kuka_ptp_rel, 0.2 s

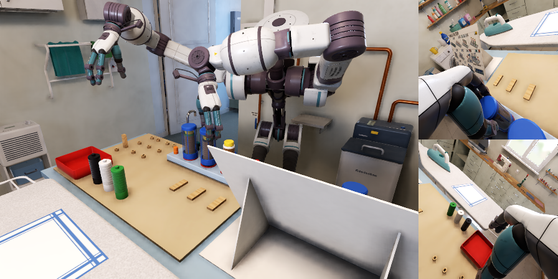R joints 35 110 21 100 103 -69 18, 664 -542 329, 0 0 -100, 100 0 0, 119, tips 21 -13 152, 30 130 154, 6 130 154. L joints 153 8 -101 100 86 -101 128, 684 -134 162, 0 -1 -100, -76 -65 1, 47, tips 20 -22 153, 30 -91 155, 6 -88 154. Torso joints 281. Base. Camera 1444 192 479, -85 -36 -38, -38 92 -2

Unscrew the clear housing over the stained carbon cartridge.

R: PTP_REL {A1 -0.08, A2 -0.05, A3 -0.07, A4 0.09, A5 -0.09, A6 0.09, A7 0.06}
L: PTP_REL {A1 -0.50, A2 -2.86, A3 -0.68, A4 -4.76, A5 5.45, A6 -5.51, A7 10.65}
L: GRIP(32.0)
SET_torso({t1 1.3})
